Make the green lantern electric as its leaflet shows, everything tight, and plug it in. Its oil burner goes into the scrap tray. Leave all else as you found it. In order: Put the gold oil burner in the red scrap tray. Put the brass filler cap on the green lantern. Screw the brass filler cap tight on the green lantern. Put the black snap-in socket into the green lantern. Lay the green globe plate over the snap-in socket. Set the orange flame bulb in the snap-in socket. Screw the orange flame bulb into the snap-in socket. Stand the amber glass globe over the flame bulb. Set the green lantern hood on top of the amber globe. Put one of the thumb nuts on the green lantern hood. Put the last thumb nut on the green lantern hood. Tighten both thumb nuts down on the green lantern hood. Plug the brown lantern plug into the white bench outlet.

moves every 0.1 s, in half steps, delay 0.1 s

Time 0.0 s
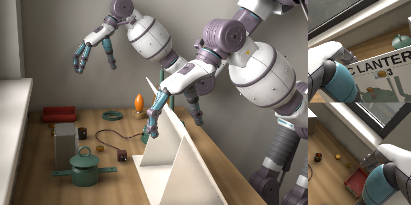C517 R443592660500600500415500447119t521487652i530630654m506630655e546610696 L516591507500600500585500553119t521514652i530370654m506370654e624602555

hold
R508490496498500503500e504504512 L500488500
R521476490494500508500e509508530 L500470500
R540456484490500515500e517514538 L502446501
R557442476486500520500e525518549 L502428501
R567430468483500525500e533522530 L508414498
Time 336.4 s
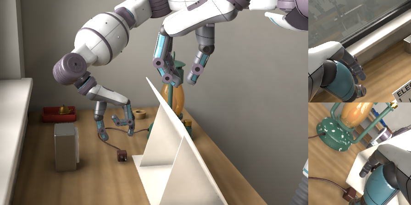C517 R474624569517597483595488527037t522518653i522597655m509554593e499523644 L517546456499599517600500505010t521457653i533427655m509427654e634494375

Rt500510499i501488499m500500497
Rt500501500i499500500m500501500
Rm500500501
R500504500i499506500
R501512498i500502500
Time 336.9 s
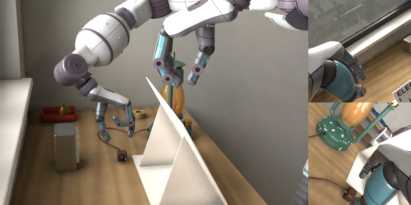C517 R474624569517597483596488527033t522521653i521595655m509554593e499524644 L517546456499599517600500505010t521457653i533427655m509427654e634494374

R503524495
R506536492
R508542491
R508546491e496518485
R508540491
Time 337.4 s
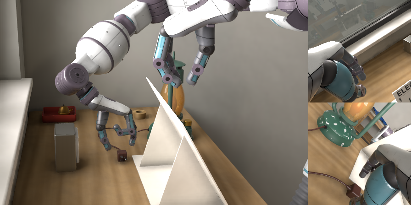C517 R475632567517597483595488527034t522520653i521596655m509554593e498528642 L517546456499599517600500505010t521457653i533427655m509427654e634494374

R507532493
R505520496
R502514497
R501508498
hold
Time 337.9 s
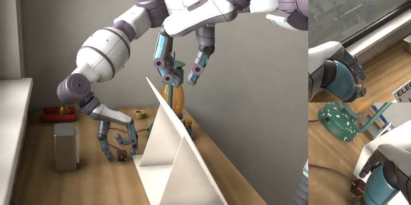C517 R477638566517597483595488527034t522520653i521596655m509554593e498531639 L517546456499599517600500505010t521457653i533427655m509427654e634494374

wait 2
Rt500502500i500498500
Rt500505500i501495500
Rt500509500i501492500
Rt500511500i501490500
Rt500510500i501489500
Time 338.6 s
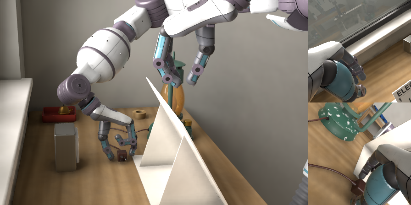C517 R477638566517597483596488527025t521526653i522590655m509554593e498531639 L517546456499599517600500505010t521457653i533427655m509427654e634494374

Rt500510500i501490500
Rt500501500i500497500
Rt501510497i502489497m500500497
Rt502520494i503480493m500499496
Rt502526491i504475491m500499496
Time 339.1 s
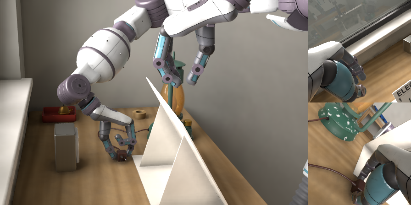C517 R477638566517597483596488527012t522535653i523580654m509554591e498531639 L517546456499599517600500505010t521457653i533427655m509427654e634494374

Rm500500496
Rt503526492i504475492m500500496
Rm500500496
Rm500500496
hold
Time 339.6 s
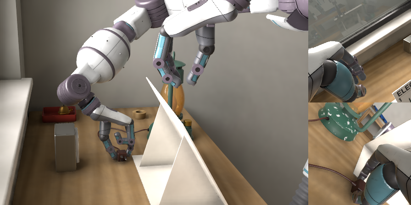C517 R477639566517597483596488527011t521535653i523579654m509554585e498531639 L517546456499599517600500505010t521457653i533427655m509427654e634494374

Rm500500496
R500496500
R500490500
R498478499m500501498
R495464497500502500500
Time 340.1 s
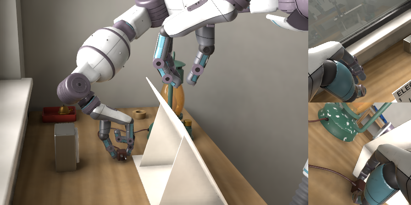C517 R476637566517597483596488527011t521535653i523579654m509554580e498531639 L517546456499599517600500505010t521457653i533427655m509427654e634494374

R491456492503506507500e499470509
R490456483510514517500e499460509
R490460476515520525500e499460509
R489466473516524526500e498464506
R489472473516524526500
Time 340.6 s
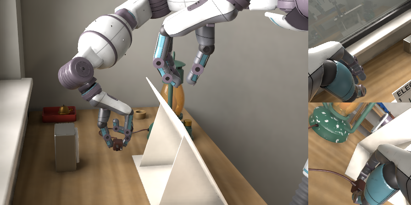C517 R474627563503599489599499516011t521535653i523579654m509555579e498523642 L517546456499599517600500505010t521457653i533427655m509427654e634494375

R488472472515524527500
R488474472515522527500
R489476473515522527500
R491478474516524526500
R491480474518524527500e490466476
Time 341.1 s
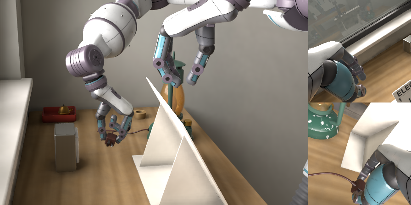C517 R470621557479598506598521497011t521535653i523579654m509555579e497516640 L517546456499599517600500505010t521457653i533427655m509427654e634494374

R492484473517524528500e488468468
R490486472515522527500e488470465
R492488473516522526500
R491492474516522526500
R494494474517524528500
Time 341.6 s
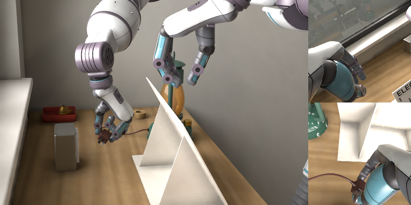C517 R466617551460588526588545483011t521535653i523579654m509555579e493509632 L517546456499599517600500505010t521457653i533427655m509427654e634494375

R492496473517524528500
R494498474515522527500t504526492m500501500
R494502474515522527500
R495504475515522527500e486488432
R494508474518524527500
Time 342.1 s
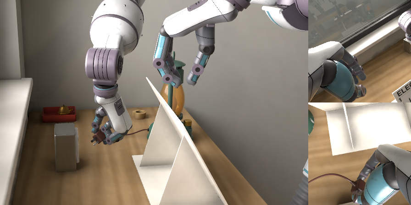C517 R464616545448571548569567475012t521535653i523579654m509555579e490505619 L517546456499599517600500505010t521457653i533427655m509427654e634494375

R494510474518524527500
R495512475517522528500
R495514475515522527500
R495516475515522527500
R495518475516522526500e499540434
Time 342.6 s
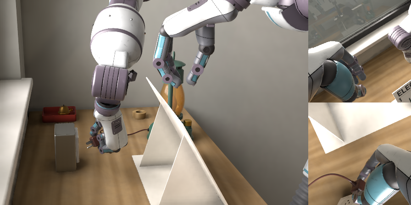C517 R462618540446550568546585474012t521535653i523579654m509556579e487505600 L517546456499599517600500505010t521457653i533427655m509427654e634494374

R498522474518522527500e501552438
R497524476517522528500
R496526478517522528500
R495522479516522526500
R496520481513520523500
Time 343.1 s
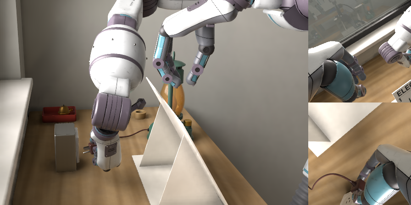C517 R461622535453526584519596481012t521536653i523579654m509556579e487516582 L517546456499599517600500505010t521457653i533427655m509427654e634494375

R498518484511514520500
R498512489510510514500e508530467
R500510493506506509500e504526483
hold
hold
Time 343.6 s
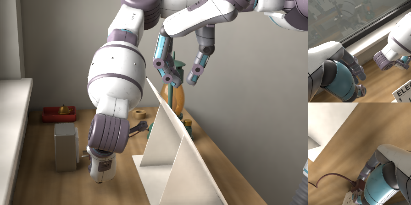C517 R461625532460513591504599488012t521536653i523579654m509556579e489523571 L517546456499599517600500505010t521457653i533427655m509427654e634494375

hold
R500500500
R501502503t505526492
R497502515
R494504530
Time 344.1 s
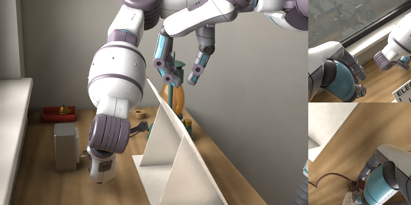C517 R461625532459513591504599488012t522536653i523579654m509556579e489524571 L517546456499599517600500505010t521457653i533427655m509427654e634494374

R491506549
R489508563501500498500
R486510570
R487510566e495490550
R487508554e497490539
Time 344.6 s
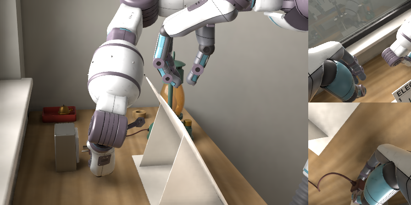C517 R458628546460513591505599488012t522536653i523579654m509556579e488523582 L517546456499599517600500505010t521457653i533427655m509427654e634494374

R489502538
R491502528
R492502519e499512526
R494502513e500518524
R495502507e501520520
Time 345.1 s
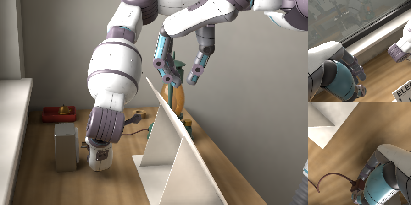C517 R456628554460513591505599488012t522536653i523579654m509556579e487522590 L517546455499599517600500505010t521457653i533427655m509427654e634494374

hold
hold
hold
hold
hold
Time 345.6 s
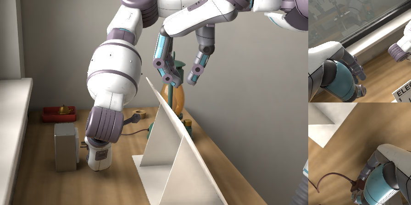C517 R455628555460513591505599488012t522536653i523579654m509556579e487525592 L517546456499599517600500505010t521457653i533427655m509427654e634494374

R497500501
R496500499
R493500500
R493500500
R491500499
R489500498
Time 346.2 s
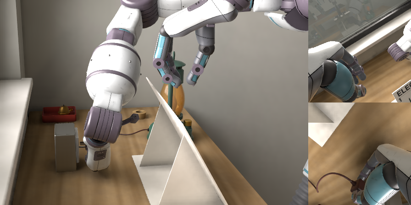C517 R454629555460513591505599488012t522536653i523579654m509556579e487525592 L517546456499599517600500505010t521457653i533427655m509427654e634494374

R489500498
R491500499
R494500498
R494498498t502526492i504475491
hold
